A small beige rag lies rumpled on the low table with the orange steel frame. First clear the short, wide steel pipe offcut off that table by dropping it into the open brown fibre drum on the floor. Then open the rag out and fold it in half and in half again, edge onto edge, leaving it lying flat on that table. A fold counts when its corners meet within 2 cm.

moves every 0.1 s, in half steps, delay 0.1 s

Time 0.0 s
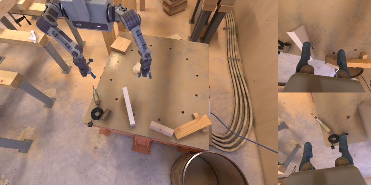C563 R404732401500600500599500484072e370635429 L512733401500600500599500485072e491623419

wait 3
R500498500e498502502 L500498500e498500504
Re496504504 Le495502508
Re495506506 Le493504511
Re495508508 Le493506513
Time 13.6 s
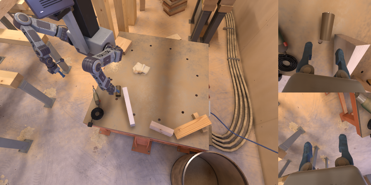C563 R338742413500600500590500456072e315649452 L448775393510595528599490499066e435663370

L505514529
L501504508
hold
hold
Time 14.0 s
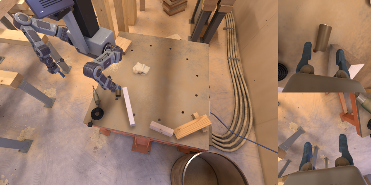C563 R338742413500600500590500456072e315649452 L449777399510594532599487505066e435666369

L501530506
L503562514
L506584521
L506586523
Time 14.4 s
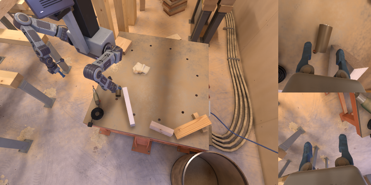C563 R338742413500600500590500456072e315649452 L449784400510594532599487505066e434676366

L506576521
L506564521
L504550517
L505540515
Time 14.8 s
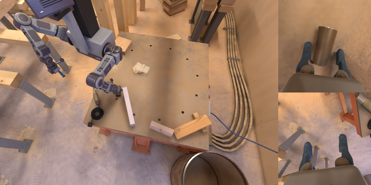C563 R338742413500600500590500456072e315649452 L450796404510594533599487505066e433690364

L503524508
hold
hold
L500500500500500500460
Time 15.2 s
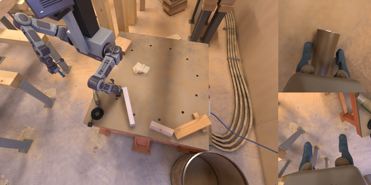C563 R338742413500600500590500456072e315649452 L451801405510594532599488505066e433694364

L500500500500500500460
L500500500500500500460
hold
L500500500500500500460
L500500500500500500460
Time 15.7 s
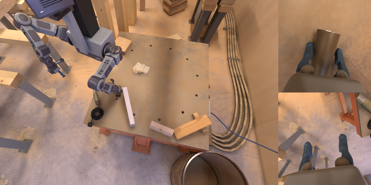C563 R338742413500600500590500456072e315649452 L451801405510594532599487505055e433694364

L500500500500500500490
L500500500500500500490
L500500500500500500490
hold
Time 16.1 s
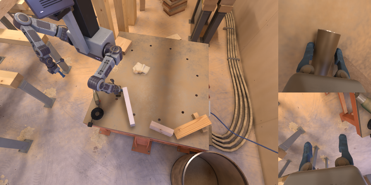C563 R338742413500600500590500456072e315649452 L451800405510594532599488506054e433693364

hold
hold
hold
L497466490
L492430477
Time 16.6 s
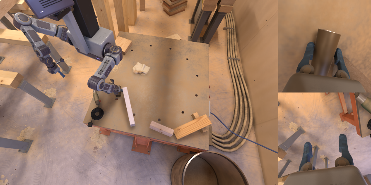C563 R338742413500600500590500456072e315649452 L451799405510594532599488505053e433692364

L488400461
L483392448498500500500
L474394435496500500500
L467402424494500501500
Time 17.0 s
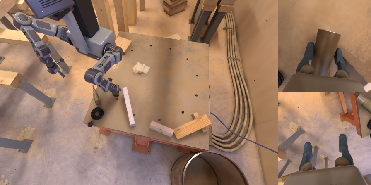C563 R338742413500600500590500456072e315649452 L448784398510595531599488506053e434677366

L460410414490500503500
L457414405487500505500e510404559
L453418403485500505500e510418557
L453422403485500505500
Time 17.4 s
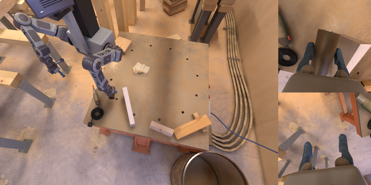C563 R338742413500600500590500456072e315649452 L442769384508596526599490506053e436656374

L455430409485500505500
L462440422487500505500
L475460449490500503500
L488480475
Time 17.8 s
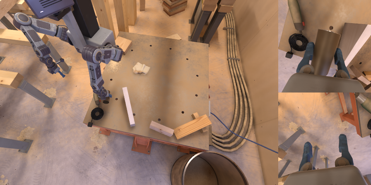C563 R338742413500600500590500456072e315649452 L434757368505598517600493507053e439646383

L497492492
hold
L500498498
hold
B501501500
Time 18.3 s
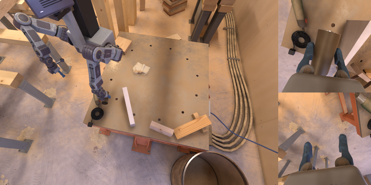C563 R338742413500600500590500456072e315649452 L434756367505599516600494507053e439645383

B504505502
B509511505
B514517508
B518523511
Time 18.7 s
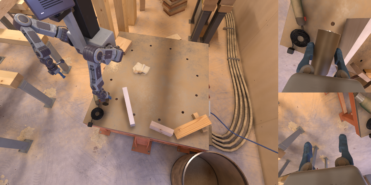C563 R340742408500600500591500458072e317649446 L437756363505599516599494508053e442645379

B522529513
B526534516
B530538518
B533542519
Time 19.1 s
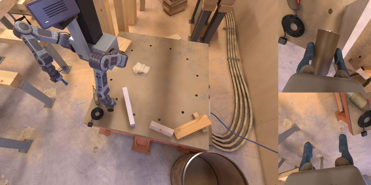C563 R351742388500600500592500462072e326649426 L450756348504599516599494513053e454645364

B536546521
B538550523
B540552524
B542554525
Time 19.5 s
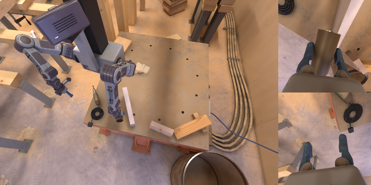C563 R365742364500600500595500467072e336649404 L466756330503599517598494519053e467645349

B543556526
B544557526
B544557526
B544557526
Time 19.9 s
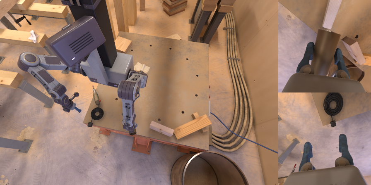C563 R390742329500600500597500476072e360649363 L494756304502599517596494527053e495645320

B543556526
B541554525
B539552524
B538549522
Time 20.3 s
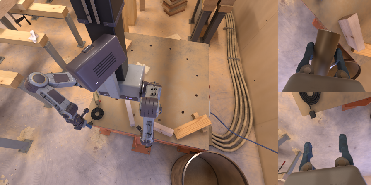C563 R411742304500600500598500482072e376649339 L516756286501599517594494534053e513645305

B536545521
B532541519
B529537517
B525533515
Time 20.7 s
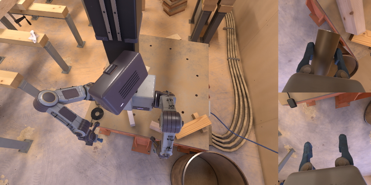C563 R433742280500600500599500489072e399649310 L540756269499599517592494540053e539645286

B521527513
B517521510
B513516507
B508510504
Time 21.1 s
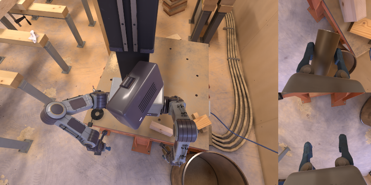C563 R445742270500600500600500492072e409649298 L551756262499599517590494543053e550645279

B504504502
hold
hold
hold
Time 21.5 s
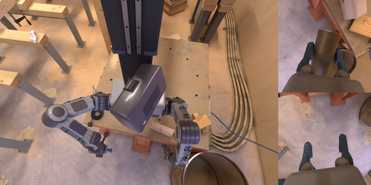C563 R445742269500600500600500492072e410649297 L552756262499599517590494543053e551645278

hold
hold
hold
L533506489492498495500
